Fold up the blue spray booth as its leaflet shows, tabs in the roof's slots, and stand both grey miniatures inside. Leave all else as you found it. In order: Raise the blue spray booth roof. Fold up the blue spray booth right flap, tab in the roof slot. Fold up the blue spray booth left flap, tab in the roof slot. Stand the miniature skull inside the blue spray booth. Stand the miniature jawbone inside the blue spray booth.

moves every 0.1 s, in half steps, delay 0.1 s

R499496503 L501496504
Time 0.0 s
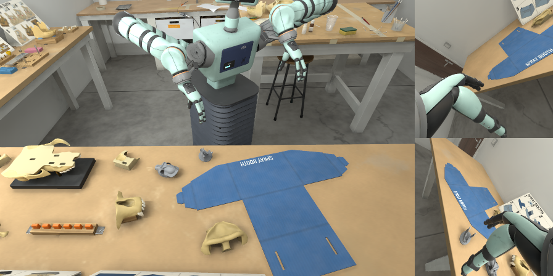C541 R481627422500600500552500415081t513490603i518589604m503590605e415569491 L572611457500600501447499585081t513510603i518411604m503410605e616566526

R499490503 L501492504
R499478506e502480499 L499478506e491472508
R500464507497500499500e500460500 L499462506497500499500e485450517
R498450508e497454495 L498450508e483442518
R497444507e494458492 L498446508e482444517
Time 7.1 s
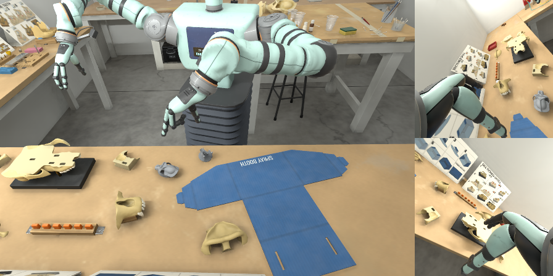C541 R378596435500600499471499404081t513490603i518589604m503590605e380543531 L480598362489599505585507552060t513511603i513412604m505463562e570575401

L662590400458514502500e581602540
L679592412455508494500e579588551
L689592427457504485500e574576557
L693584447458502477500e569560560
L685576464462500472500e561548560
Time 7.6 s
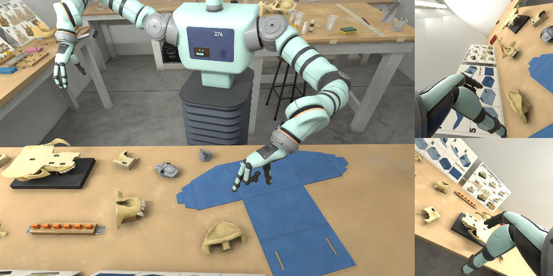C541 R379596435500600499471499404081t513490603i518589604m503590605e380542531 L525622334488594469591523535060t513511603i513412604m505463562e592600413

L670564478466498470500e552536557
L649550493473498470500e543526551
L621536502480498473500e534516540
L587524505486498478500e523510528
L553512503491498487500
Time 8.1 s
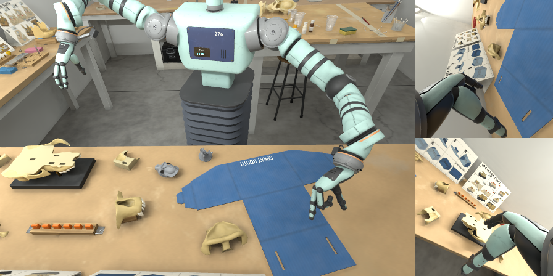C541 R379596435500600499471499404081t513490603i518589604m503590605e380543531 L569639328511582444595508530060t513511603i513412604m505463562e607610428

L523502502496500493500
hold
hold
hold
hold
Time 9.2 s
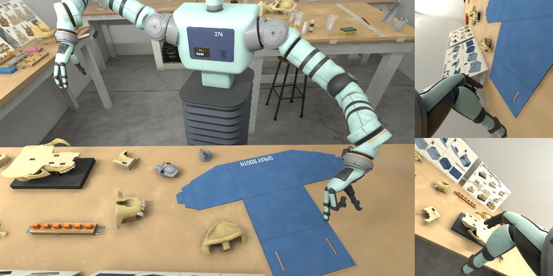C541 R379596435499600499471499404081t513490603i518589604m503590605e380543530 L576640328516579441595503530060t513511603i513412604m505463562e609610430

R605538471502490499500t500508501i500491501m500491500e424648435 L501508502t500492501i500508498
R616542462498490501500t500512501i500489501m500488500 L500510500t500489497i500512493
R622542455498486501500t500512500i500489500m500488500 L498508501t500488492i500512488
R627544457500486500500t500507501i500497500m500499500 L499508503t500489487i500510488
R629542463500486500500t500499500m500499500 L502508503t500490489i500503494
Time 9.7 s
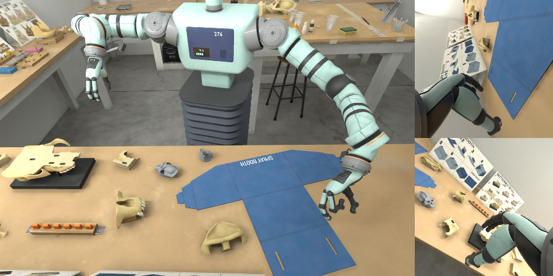C541 R406607426500600500480500402061t513503605i518576606m503577605e367573511 L576643328516579441595503530038t513497600i513428596m505463562e608611430

R627542464498486501500t500503500i500499500m500499500 L504508502t499496493i500503497
R624546463499488498500t500515499i500491500m500493500e544564375 L502508503t500497498i500499500
R624548463499488498500t500499500i500499500m500498500e559562379 L501510504t500498501i500504499m500500499
R622550463499488498500t500501500i500498500m500498500e570556389 L499510503t500499500i500501500m499500500
R620548461499488498500t500494500i500503500m500501500e581552401 L499508503t500496499i500504499m500500499
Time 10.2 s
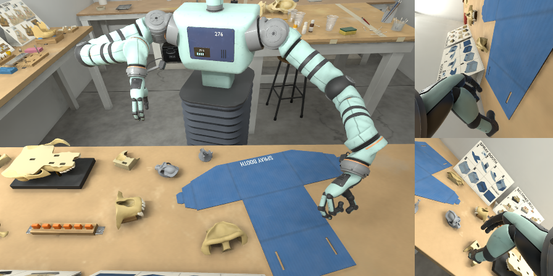C541 R441620414499600500492500400053t513508605i518573606m503574605e377590475 L577646328516579440595503530029t513489592i513433592m505463562e608613431

R622544460499486498500e590550412 L499508503t500500499i500499500m500500501
R622544460499486498500e596546424 L499508503i500499500
R618548460501488497500e598544438 L501510504
R617548459501488497500e601542450 L499508506
R616550457499488498500 L498508504
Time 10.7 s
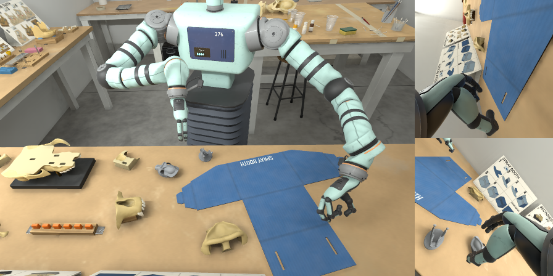C541 R475633402499600500505500400057t513505605i518574606m503574605e402602451 L577650328516579441595503530028t513489591i513433591m505463563e607614431

R614548458499488498500 L497508502
R615548460498488497500e604516472 L497508502
R615546460498488497500e603502475 L498508501
R615544460499488498500e610496482 L498508501
R617544459501486497500e619488491 L499506503
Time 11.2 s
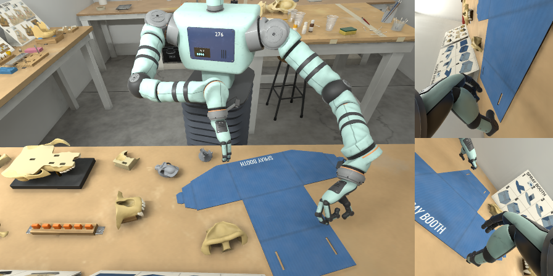C541 R508646390498600500516501401057t513505605i518574606m503574605e432607441 L577653328516579441595503530028t513489591i513433591m505463563e606616431

R609540462499488496500e617466495 L498506504501498502500
R564522477497494495500e570470497
R516504492 L498498504500500500500
hold
hold
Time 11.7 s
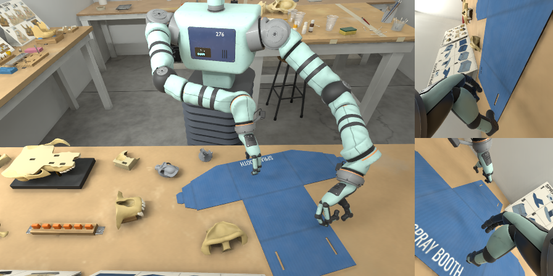C541 R528653384499600500523500403057t513505605i518574606m503574605e455601439 L577655328516579441595504531028t513489591i513433591m505463563e605617431

hold
R498498501500500500500
R503508501 L503506493
R504526499e517496501 L508524476
R504536499e520492501 L508534468
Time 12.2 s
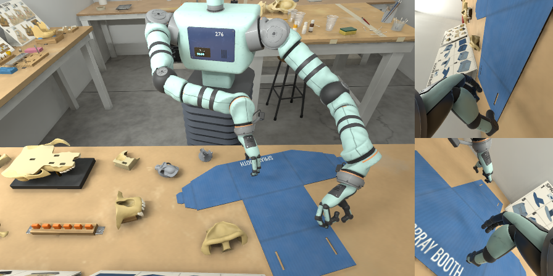C541 R527654383499600500523500403057t513505605i518574606m503574605e455602439 L577656327516579441595504531028t513489591i513433591m505463563e604617431

R502530499e517498503 L506536472
R498524501e512500504 L503532483
R498520504e511500502 L499526496
R498512504e509500503 L499514503
L501504504
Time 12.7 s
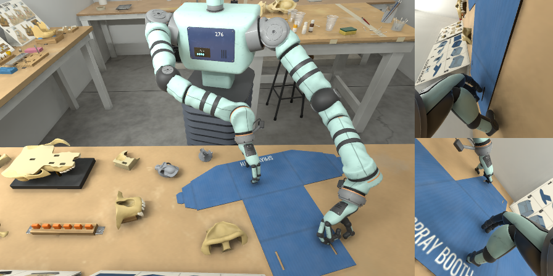C541 R528663382500600500523500403057t513505605i518574606m503574605e459601439 L579666321516579441595504531028t513489591i513433591m505463563e594619424

R499506503t500502500i500498500m500498500
Rt500507500i500495500m500496500
Rt501512500i500492500m500494500
R499508503t501511500m500495500
R499512503t501509499i500494500m500497500
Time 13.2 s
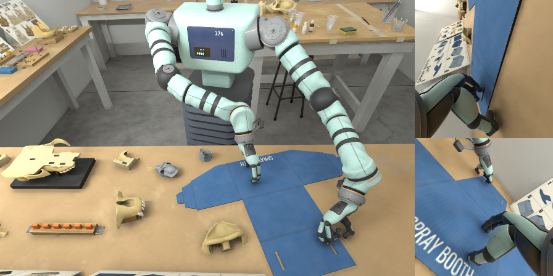C541 R528663383500600499523500403053t513507605i518573606m503572605e459601439 L579666321516579441595504531029t513489591i513432591m505463563e594619424

R498514501t500506499i500496500
Rt500504500i500497500m500501500
Rt500502500i500499500m500502500
Rt500501500
Li500501501
R498516501t500499500i500501500 Lt501494500i501506501
Lt502488500i502511501
R499518503m500502501 Li502512500
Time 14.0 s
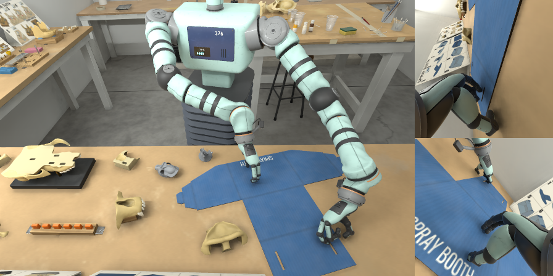C541 R528663383500600499523499403053t512507604i517572605m503571604e460601440 L579666321516579441595504531027t513488591i513432592m505463563e593619424

Lt501492500i502513500
Rm500502501 Li501511500
R498518501 Li500500499
Rt500498501 Lt499504499i501504498m500500499
L504506499t500499497i502510494m500500497
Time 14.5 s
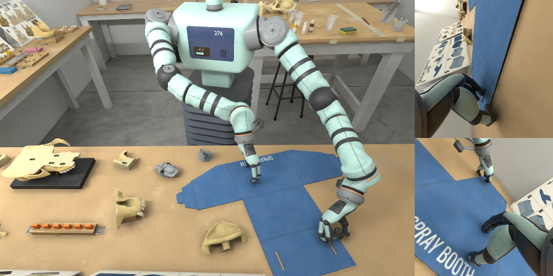C541 R528663383500600499523499403053t512507604i517573605m503572604e460601440 L578666321516579441595504531012t514477591i514442593m505463563e593619424

Lt500493496i503516492
Lt501490496i503517492m500500497
Lt501487495i503519492m500500497
hold
Lm500500497
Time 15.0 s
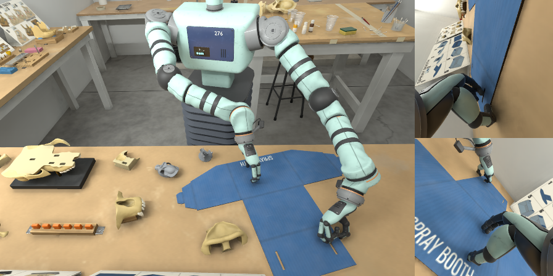C541 R528663383500600500523500403053t512507605i518573605m503571605e460601440 L578666321516579440595504531013t515478590i516443592m505463559e593619424

Lt501492497i498508498
Lt501494499i498503502m500500497
L501498497500500500500t502493498i499504501
Lt502492497i501506498m500500498
Lt502490495i501506496m500499498
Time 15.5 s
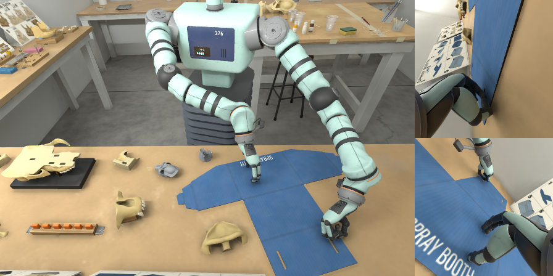C541 R528663383500600500523500403053t512506605i517572605m503571605e460601440 L579666321516579441595504531000t514467587i517458588m505463555e593619424

Lt502490495
Lt502490495
Lt500504503i498492504m500501507
L502502499499500498500i498493503
L503504501i498493503
Lt500504502i499495502
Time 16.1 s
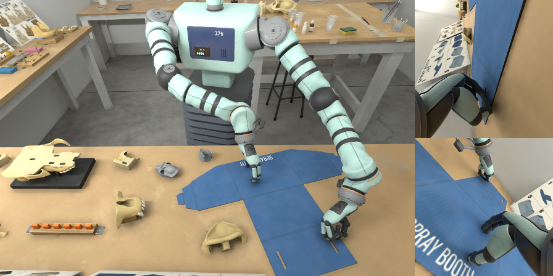C541 R528663383500600500523500403053t512506605i517572605m503571605e460601440 L579666321516579441595504531000t515467589i516455590m505464558e593619424

L500506500i499496502m500500502
Lt500504502i499496502
Lm500500502
L502502499t501508502i499492502
L502492499t501515503i498485502
L501482502499498498500t500521501i497479500
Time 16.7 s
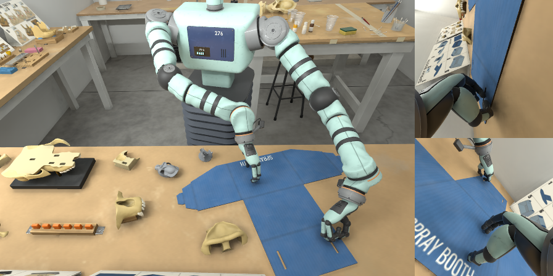C541 R528663383500600500523500403053t512507605i517573605m503572605e460601440 L579666321516579440595504531001t514470590i515450591m505464562e594619424

L502482503t499519499i498485499
L502490503t498509499i499494499
L502498503t499501499
L499506503i500502500
L501510502
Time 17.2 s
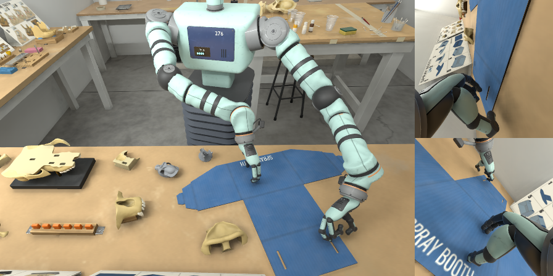C541 R528663383500600500523500403053t512506605i517572605m503571605e460601440 L580663322517578440595503532030t513490591i513431591m505464562e596619425

L500514500t500499500
L497514499
L497512499
L500506500
L500506500502500499500
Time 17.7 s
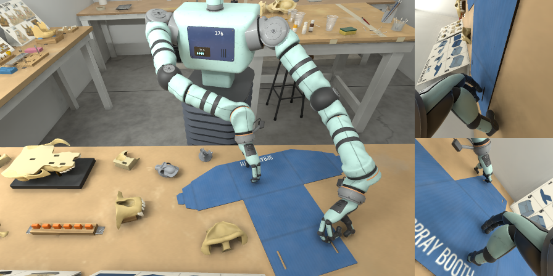C541 R528663383500600500523500403053t512506605i517572605m503571605e460601440 L580666322517578440595504532028t513489591i513433591m505464562e595620425

L500506500
hold
Lt501496500i501504501
Lt501490500i501509501
Lt502488500i502512501
Li501512500
Lt501495500i502513500
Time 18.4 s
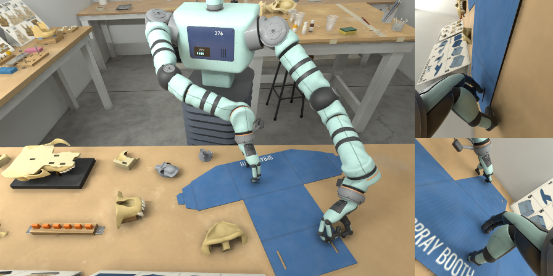C541 R528663383500600500523500403053t512507605i518573605m503572605e460601440 L579666322517578440595504532021t513483591i513435592m505464562e594620425

Lt500497500i501505500
Lt499503500i500502499
Lt499503498i501505497m500500499
Lt500500498i502509496m500500497
Lt500497498i502510496
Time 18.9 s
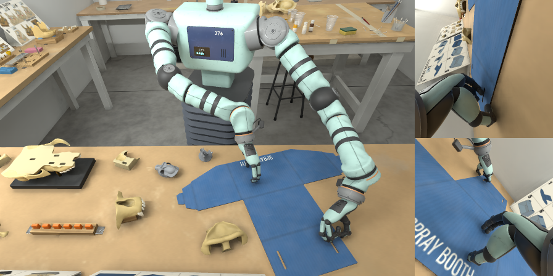C541 R528663383500600500523500403053t512507605i518573605m503572605e460601440 L579666322517578440595504532013t514478591i514442592m505464562e594620425

Lt500496499i502512496m500500497
L502500499500500500500t501494498i502512496m500500497
hold
L502500499m500500497
Li502512495
Lm500500498
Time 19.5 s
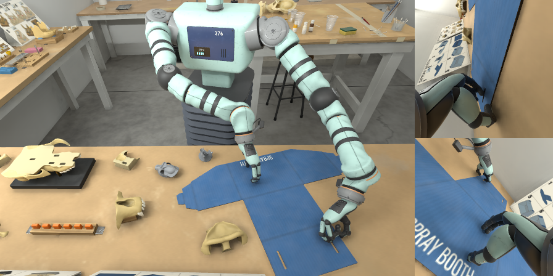C541 R528663383500600500523500403053t512506605i518572605m503571605e460601440 L579666322516578440595505532013t514479590i514443592m505463556e594620425

L504502499m500500498
L506508498501500497500
L506510498502500496500m500499498
L506512498
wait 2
R497520499 L504504499t500497499i501507498
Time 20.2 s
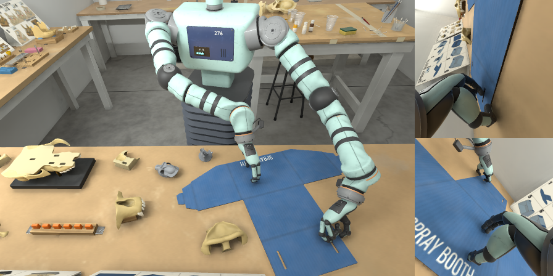C541 R528663383500600500523500403053t512507605i518573605m503572605e460601440 L579666322517578440595504532013t514479590i514443592m505463553e594620424

L503498498502498499500t500499500i500501500
L503496498499498506500t500501500i500499500
L504494499496500512500t500502500i500498500
L503500501t500503500i500497500
L500508500t499508501i499492499m500501504
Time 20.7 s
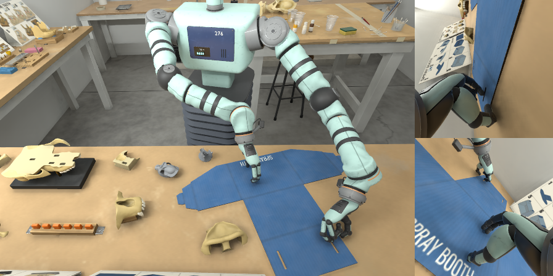C541 R528663383500600500523500403053t512506605i518572605m503571605e460601440 L580666322514579440594508532014t514479590i514442592m505463553e594620425

R497518502 L497510499i499492500m500500505
L500512500t499507501i499493500m500500505
Lt500506501m500500505
R498520501 Lt501506501m500500504
Li499497501m500500504
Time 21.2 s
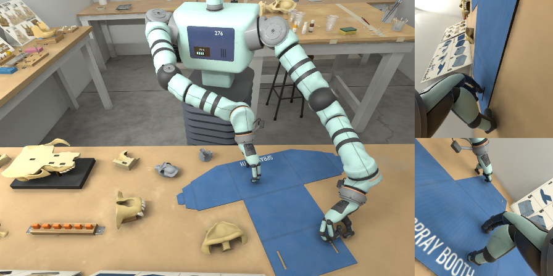C541 R528663383500600500523500403053t512507605i518573605m503572605e460601440 L580666322513578439594509532023t511485590i513435591m505463559e594621425

L499510498t504505501i500496501m500500502
Li499496501
Lt504501500i500501501
Lt504494500i501508501
Lt504489500i501512500
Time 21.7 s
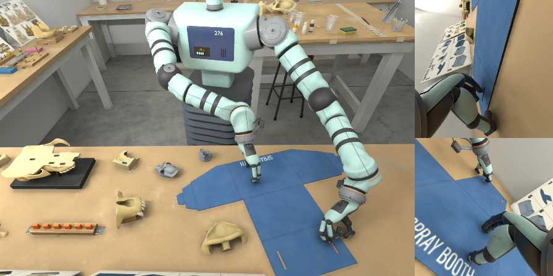C541 R528663383500600500523500403053t512507605i518573605m503572605e460601440 L580666322513578439594509532026t510487590i513434591m505463562e593621425

Lt504489500
Li502511500
Lt501500501i501506500
Lt501507500i500502499
Lt501503499i501506497m500500499
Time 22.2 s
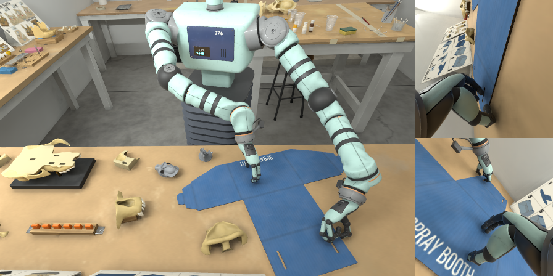C541 R528663383500600500523500403053t512507605i518573605m503572605e460601440 L579666322513578439594510532013t512478590i514442592m505463562e593621425

Lt502498499i502509496m500500497
Lt502495499i502510496
L502500499500500500500t502494499i502511496m500500497
Lt502494498i502512496m500500497
Lt502493498
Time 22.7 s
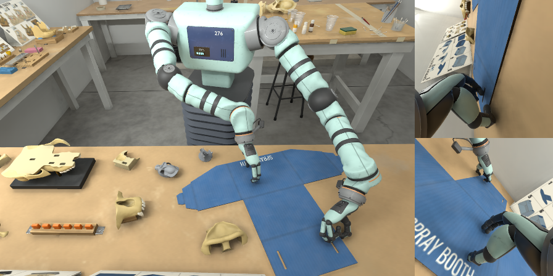C541 R528663383500600500523500403053t512506605i518573605m503572605e460601440 L579666321512578439594510532013t513479590i514443591m505463559e593621425

Li502512496m500500497
hold
Lm500500498
L503506501i502512495m500500498
L504512502
L504514502502498499500m500499498
hold
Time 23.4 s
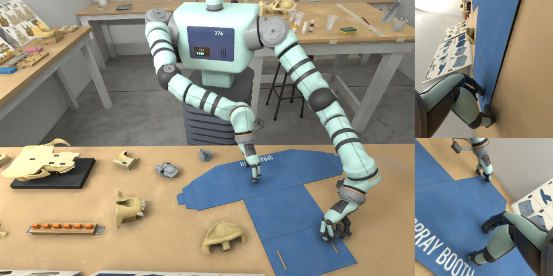C541 R528663383500600500523500403053t512507605i518573605m503572605e460601440 L579666321512578439594510532013t513479590i514443592m505463554e593621425

hold
L503502498499500498500
L503492498494500499500
L503482498489500498500
L503474501485498496500
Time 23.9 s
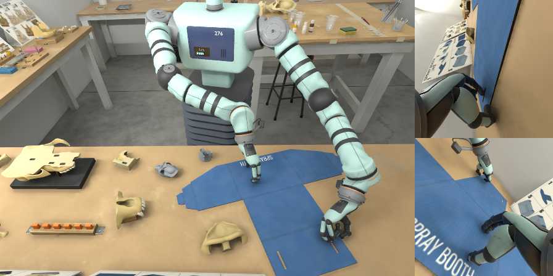C541 R528663383500600500523500403053t512506605i518573605m503571605e460601440 L579666321513577438594510532014t513479590i515443592m505462553e594622426

R497518502 L501470504482498495500
L499466506479500494500
L498460508476500492500
L498454511473500492500
L497454514472500494500
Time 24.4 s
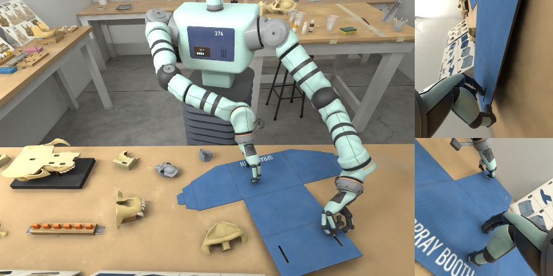C541 R528663383500600500523500403053t512506605i518572605m503571605e460601440 L579657322517564425594511531014t514479591i515444592m505462553e600624433

L497458514472500494500
L497460517474500493500
L496462519477500494500
L495468518481500496500
L496474515483500497500
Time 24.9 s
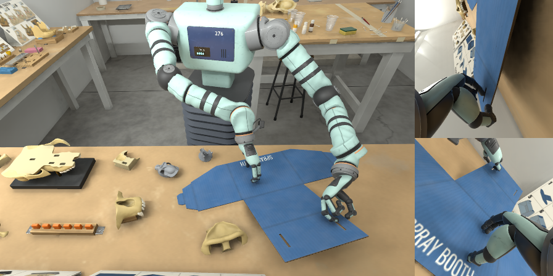C541 R528663383500600500523500403053t512506605i518572605m503571605e460601440 L578645326521543412595512528014t514479591i515444592m505462553e604628442

L497484509489502498500
Lt500494497
Lt500493496
Lt499494497i501510495
Lt500497498i501507497
